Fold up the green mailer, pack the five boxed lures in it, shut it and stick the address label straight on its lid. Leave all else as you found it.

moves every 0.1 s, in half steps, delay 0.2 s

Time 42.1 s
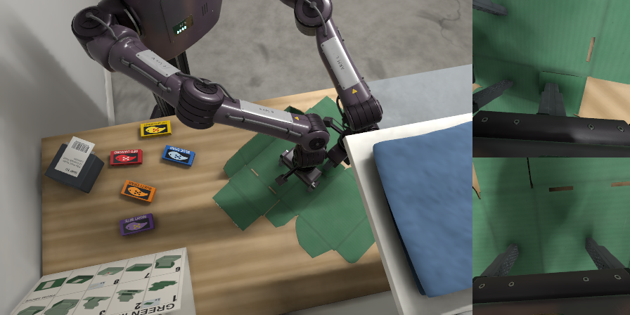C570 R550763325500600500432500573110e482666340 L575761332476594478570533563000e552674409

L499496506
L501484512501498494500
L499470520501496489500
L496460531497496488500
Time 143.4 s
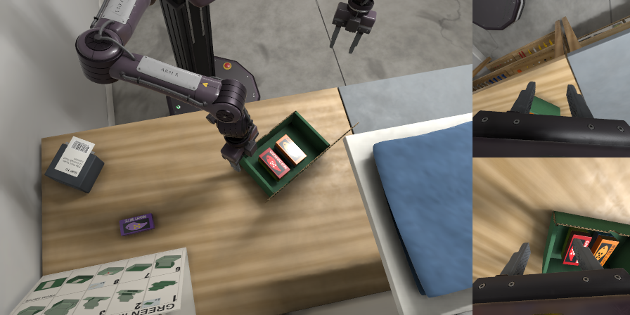C570 R503737331517598493550498587070e423654364 L586723418489596472594501466051e599648511

R381500494497458496500
R381498494497458496500
R381498494499460497500
R381498494500460496500
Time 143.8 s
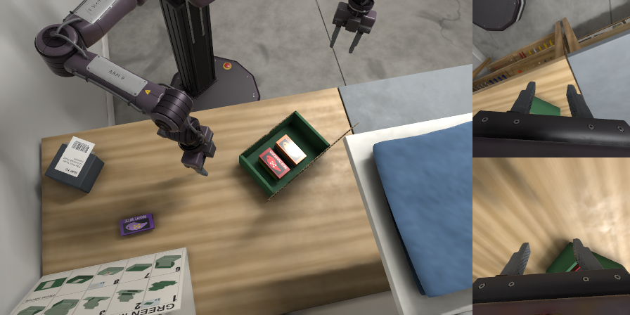C570 R476737329522597497520498598070e400662374 L586723418489596473594501466051e599648511

R385498494498460495500
R409498496497468496500
R432498499498476499500e486496515 Le500502496
R444498497498480499500e491482509 Le500504496
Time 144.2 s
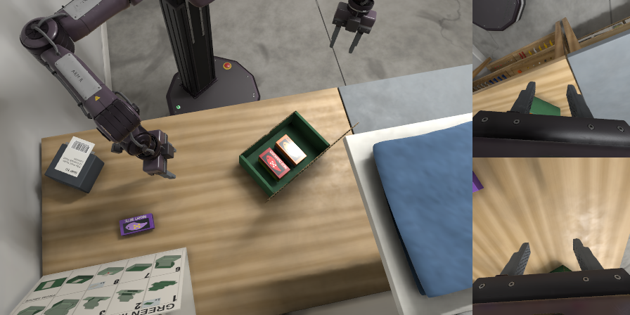C570 R452737328527596503492499600070e389669385 L586723418489596473594501466051e599648511

R453498500500482500500e494482508
R460498501500486500500e496486505
R473498501498492499500e498492504
Re500498500
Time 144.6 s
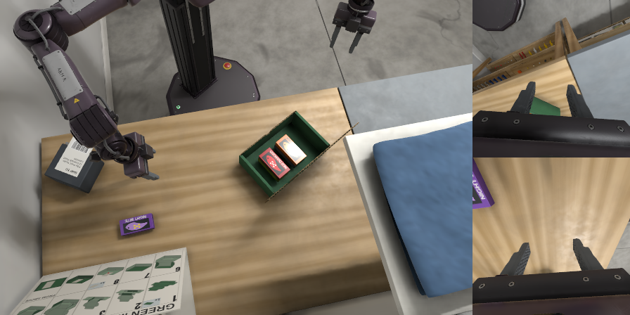C570 R441737327527596506478500598070e387666387 L586723418489596473594501466051e599648511

hold
hold
hold
hold
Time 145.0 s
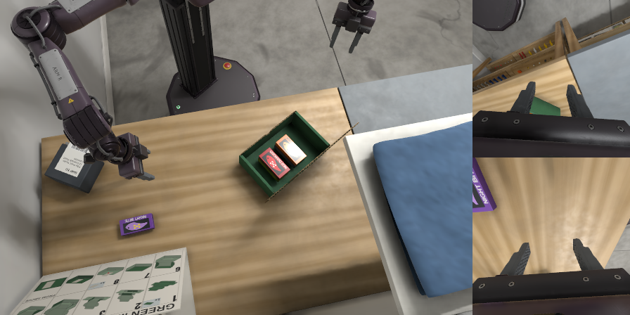C570 R439737327527596506477500597070e386665388 L586723418489596473594501466051e599648511

B502496500
B508486500
B515474500
B522463500
